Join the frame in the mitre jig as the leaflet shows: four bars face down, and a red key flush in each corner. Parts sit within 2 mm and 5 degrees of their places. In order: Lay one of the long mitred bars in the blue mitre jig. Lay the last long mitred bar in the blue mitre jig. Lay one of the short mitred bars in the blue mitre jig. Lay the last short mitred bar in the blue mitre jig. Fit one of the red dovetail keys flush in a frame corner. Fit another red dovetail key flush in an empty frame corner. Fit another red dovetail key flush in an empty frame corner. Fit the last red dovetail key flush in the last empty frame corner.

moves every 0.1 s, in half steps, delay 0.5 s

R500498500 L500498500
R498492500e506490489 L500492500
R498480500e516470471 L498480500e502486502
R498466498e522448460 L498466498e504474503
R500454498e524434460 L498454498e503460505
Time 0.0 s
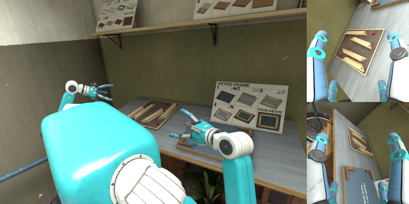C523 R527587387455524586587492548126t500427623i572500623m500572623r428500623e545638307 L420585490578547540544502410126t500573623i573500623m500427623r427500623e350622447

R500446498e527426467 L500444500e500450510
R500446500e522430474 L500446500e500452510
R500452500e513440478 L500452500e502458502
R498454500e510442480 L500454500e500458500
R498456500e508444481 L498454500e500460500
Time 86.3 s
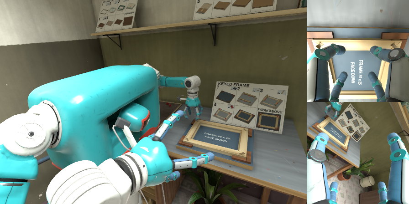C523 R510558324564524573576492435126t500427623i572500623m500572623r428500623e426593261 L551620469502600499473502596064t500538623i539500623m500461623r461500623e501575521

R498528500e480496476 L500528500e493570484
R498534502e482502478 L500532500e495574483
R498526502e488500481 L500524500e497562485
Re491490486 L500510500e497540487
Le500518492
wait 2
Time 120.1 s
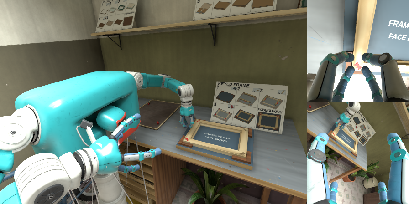C523 R484566339565524573576492435126t500427623i572500623m500572623r428500623e395592271 L542626459508600499591493540029t500522623i521500623m500479623r479500623e509573526

L501498627508444463500
L494500627505442464500
L487500626502442470500e414534491
L478500626497440475500e425528487
L471500625489440482500e434526484
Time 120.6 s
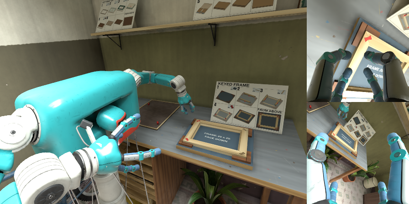C523 R484566339565524573576492435126t500427623i572500623m500572623r428500623e395592271 L548619491536593511563467570036t500525623i525500623m500475623r475500623e482571538

L462500625487440485500e444526483
L455500621484442487500e451522482
L448498616482442488500e460518484
L440498612477442493500e469508490
L433498609471444500500
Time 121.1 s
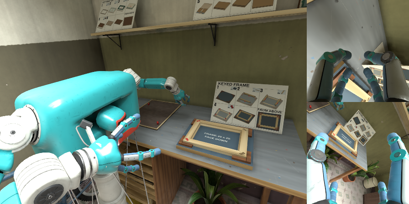C523 R484566339565524573576492435126t500427623i572500623m500572623r428500623e395592271 L546618526548579537508454588036t500525623i525500623m500475623r475500623e457581537

L425498607465444503500
L420500602462446505500
L413506597464448507500
L410512592463450509500
L407524585466454507500
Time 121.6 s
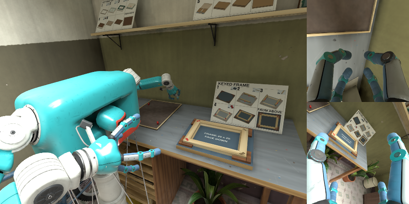C523 R484566339565524573576492435126t500427623i572500623m500572623r428500623e395592271 L533619558533582547455470584036t500525623i525500623m500475623r475500623e445586533

L406536579470458506500
L410548571474464507500
L415552564476468505500
L424556552481474504500
L434554544487478503500
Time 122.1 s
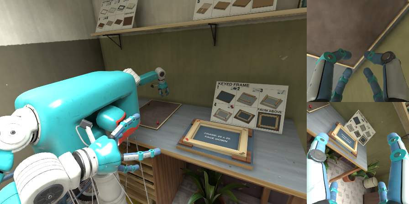C523 R484566339565524573576492435126t500427623i572500623m500572623r428500623e395592271 L510620584510596527419492558036t500525623i525500623m500475623r475500623e444583535

L449546530493484503500
L463536521498490502500
L477522512500494502500
hold
hold
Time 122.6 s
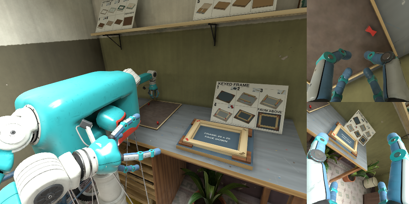C523 R484566339565524573576492435126t500427623i572500623m500572623r428500623e395592271 L487634602501600504405500531036t500525623i525500623m500475623r475500623e451579537

L487516491500492498500t500498500i499500500m500501500r502500500
L477532483501484496500t500497499i497500499m500503499r504500499
L480532486501488496500t500493498i491500497m500509497r509500497
L493522496t500498499i497500499m500503499r503500499
L502518500t500495499i493500498m500507498r507500498
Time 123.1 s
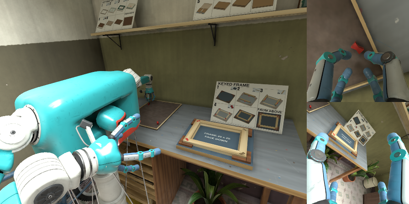C523 R484566339565524573576492435126t500427623i572500623m500572623r428500623e395592271 L479642606500600500402500522036t500525623i525500623m500475623r475500623e458579538

L504516501t500503501i503500502m500497502r497500502
L500512500r496500502
L498508500i504500502r495500502
hold
Lt500503502i504500502m500497501r496500501
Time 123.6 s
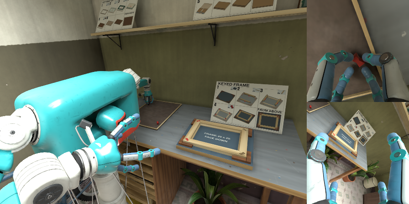C523 R483565339565524573576492435126t500427623i572500623m500572623r428500623e395592271 L475649604502600500401502515025t500520622i519500621m500481621r481500621e453583536

Lt500504502i505500502
Lm500496501r495500501
L498506500t500499501i499500501m500502501r502500501
L496498499t500497501i497500501m500503501r503500501
L494492499m500504501r504500501
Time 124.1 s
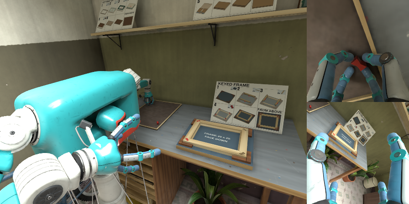C523 R484566339565524573576492435126t500427623i572500623m500572623r428500623e395592271 L476651604502600501401502515027t500520622i520500622m500480622r480500622e455584536

L494492499t500495500i495500500m500506500r506500500
L498492500t500495500i495500500m500506500r506500500
Lt500495500i499500500m500506500r502500500
Lt500495500m500506499r501500499
Lt500495500m500507500
L500494500t500495500i499500499m500506500
L500486500t500500499m500506500
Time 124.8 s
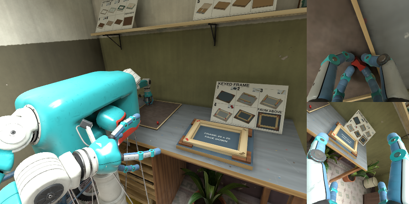C523 R484566339565524573576492435126t500427623i572500623m500572623r428500623e395592271 L475650604502600500401502515021t500517623i518500623m500482624r482500624e453584536

L500472500t500497498i495500498m500505497r505500498e488498498
L498448500t500493496i488500495m500511493r512500495e480490500
L498424500t500488494i483500492m500515490r517500492
L498408502t500488493i482500491m500517489r518500491
L500410500
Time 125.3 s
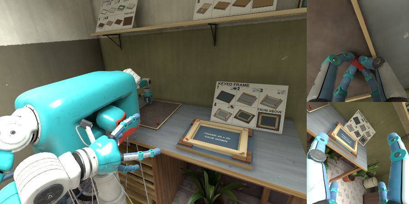C523 R484565339565524573576492435126t500427623i572500623m500572623r428500623e395592271 L475650604502600500401502515007t500510624i518500624m500490624r482500624e453583536

L500440500t500489494
hold
hold
hold
hold
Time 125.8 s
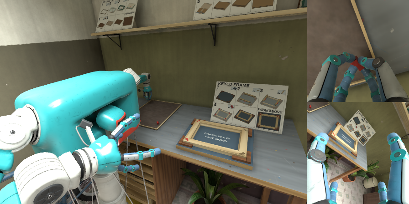C523 R484566339565524573576492435126t500427623i572500623m500572623r428500623e395592271 L475635604502600501401502515004t500509623i516500623m500492623r484500623e448578537

hold
L500498500
hold
hold
B503500500
B511500500
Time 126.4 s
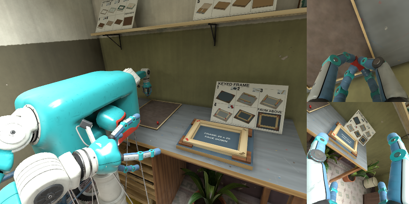C523 R484566339565524573576492435126t500427623i572500623m500572623r428500623e395592271 L475627604502600501401502515003t500509623i516500623m500492623r484500623e446575538

R502498498 B523500500
B535500500
B545500500
B553500500
B560500500
B564500500
B565500500
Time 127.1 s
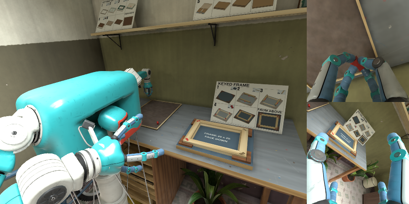C523 R487565337565524572576491435126t500427623i572500623m500572623r428500623e399592268 L479628602502600500401502515003t500509623i516500623m500492623r484500623e450575535

B565500500
B561500500
B553500500
B545500500
B534500500
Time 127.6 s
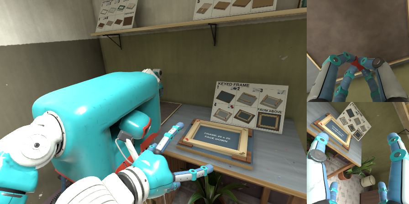C523 R513565322565524572576492435126t500427623i572500623m500572623r428500623e424592253 L504628587502600500401502515003t500509623i516500623m500492623r484500623e475575520

B522500500
B510500500
hold
hold
hold
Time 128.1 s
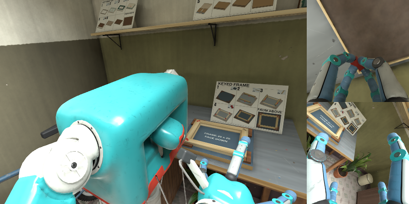C523 R539566306565524573576492435126t500427623i572500623m500572623r428500623e450592238 L531627571502600501401502515003t500509623i516500623m500492623r484500623e501575505

hold
hold
hold
hold
hold
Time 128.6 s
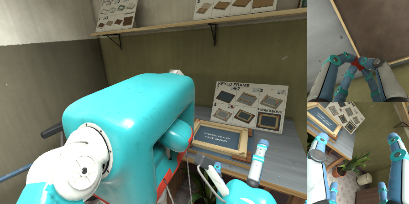C523 R543565304565524573576492435126t500427623i572500623m500572623r428500623e455592235 L535628569502600500401502515003t500509623i516500623m500492623r484500623e506575502

Li483501491r517501491
R500498500 L500498498i483501491r517501491
L511498488500506500500i483501491r517501491
L522498472502514498500i483501491r517501491
L538496453502526498500i483501491r517501491
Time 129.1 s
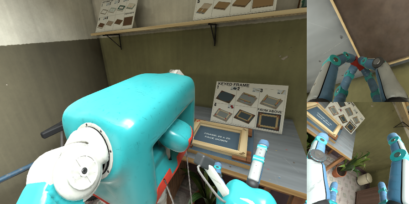C523 R544565304565524573576492435126t500427623i572500623m500572623r428500623e455592235 L535628569502600501401502515003t500509623i516500623m500492623r484500623e506575502

L550496437503536496500i483501491r517501491
L565496421505548497500i483502491r517502491
L573498411507556497500i483502491r517502491e479528481
L576496407507562497500i483502491r517502491e487524485
L574496409507564497500i483502491r517502491e494518491
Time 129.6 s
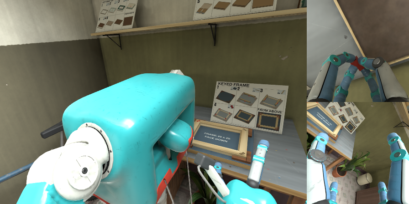C523 R544566304565524573576492435126t500427623i572500623m500572623r428500623e455592235 L538628565502600502402502522003t500509623i516500623m500492623r484500623e504577501

L570496414509564498500i483502491r517502491
L568496416509562498500i483502491r517502491
L565494419510562500500i483502491r517502491
L565494421510562500500i483502491r517502491
L565496421510562500500i483502491r517502491
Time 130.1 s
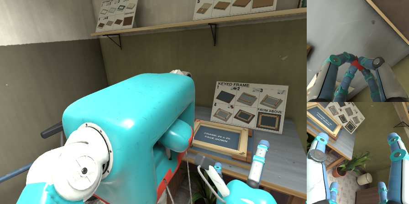C523 R544566304565524573576492435126t500427623i572500623m500572623r428500623e455592235 L556627543506600506424501565003t500509623i516500623m500492623r484500623e497583497

L565496421512562500500i483502491r517502491
L563496423514562503500i483502491r517502491
L563496423514562503500i483502491r517502491
L563496423514562503500i483502491r517502491
L565494421513562505500i483502491m500517489r517502491
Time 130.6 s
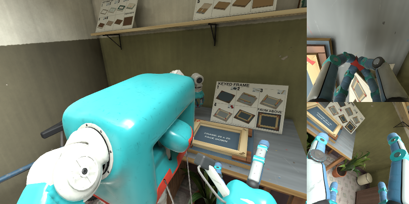C523 R544566304565524573576492435126t500427623i572500623m500572623r428500623e455592235 L575627521511599511473493596003t500509623i516500623m500492623r484500623e500584497

L565496419515560505500i483502491r517502491
L565498419515560505500i483502491r517502491
L568500416515560505500i483502491r517502491
L570504414517560508500i483502491r517502491
L575510411517560508500i483502491r517502491
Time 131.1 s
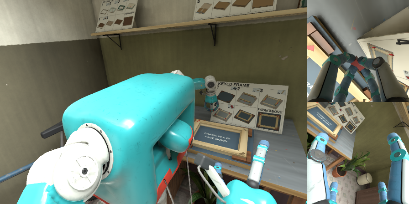C523 R544566304565524573576492435126t500427623i572500623m500572623r428500623e455592235 L594627498515597516536479591003t500509623i516500623m500492623r484500623e515581502

L575516411517558508500i483502491r517502491
L565520421515548505500i483502491r517502491
L554522433511538504500i483502491r517502491
L541520451507526504500i483502491r517502491
L527516467505516503500i483502491r517502491
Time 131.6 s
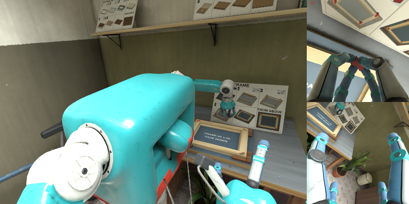C523 R544566304565524572576492435126t500427623i572500623m500572623r428500623e455592235 L611629477519596521576472559003t500509623i516500623m500492623r484500623e536576503

L514508482502508500500i483502491r517502491
L503502495i483502491r517502491
Li483503491r517502491
Li483503491r517503491
Li483503491r517503491
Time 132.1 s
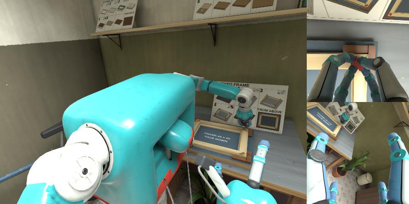C523 R544566303565524572576492435126t500427623i572500623m500572623r428500623e455592235 L626635459522595524593472524003t500509623i516500623m500492623r484500623e560575495

L496504499498498502500i483503491r517503491
L494510501495496505500i483503491r517503491
L494514501495496503500i483503491r517503491
L498512500i483503491r517503491
L498510500i483503491r517503491
L500504500i483503492r517503491
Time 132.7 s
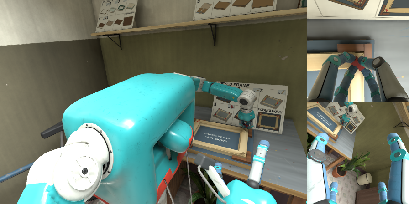C523 R544566303565524573576492435126t500427623i572500623m500572623r428500623e455592235 L627636458523594524593472522003t500509623i516500623m500492623r484500623e563577494

L500500498i483503492r517503491
L501498496498500500500i483503491r517503491
L499500496492502498500i483503491r517503491
L498500500484504497500i483503491r517503491
L496500501478506496500i483503491r517503491
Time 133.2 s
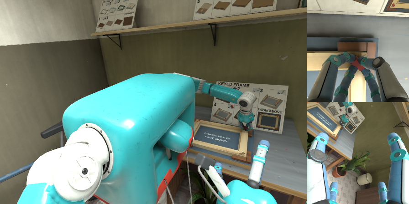C523 R544566303565524573576492435126t500427623i572500623m500572623r428500623e455592235 L626640458520595522593474525003t500509623i516500623m500492623r484500623e562579493

L495500503476508495500i483503491r517503491
L494500501484504497500i483503491r517503491
L494500501493502503500i483503491r517503491
L498500502495500513500i483503491m500516490r517503491
L502500502495500524500i483503491r517503491
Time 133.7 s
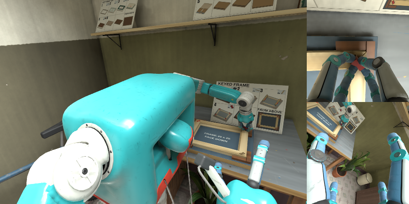C523 R544566304565524573576492435126t500427623i572500623m500572623r428500623e455592235 L626641457523596514593475525003t500509623i516500623m500492623r484500623e558579495

L504500503494500527500i483503491r517503491
L503500505494500527500i483503491r517503491
L503500505495500524500i483503491r517503491
L503500505496500518500i484503492r517503491
Li484503492r517503491
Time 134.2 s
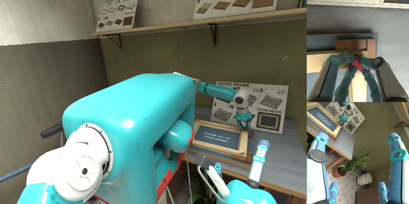C523 R544566303565524573576492435126t500427623i572500623m500572623r428500623e455592235 L626641458519598503595481526003t500509623i516500623m500493623r484500623e558578496

Li484503492r517503491
L500500502500500500500i484503492r517503491
Li484503492r517503491
Lt500492496i487503494m500512493r513503494
L500496502t500497499i496501498m500504498r505501498
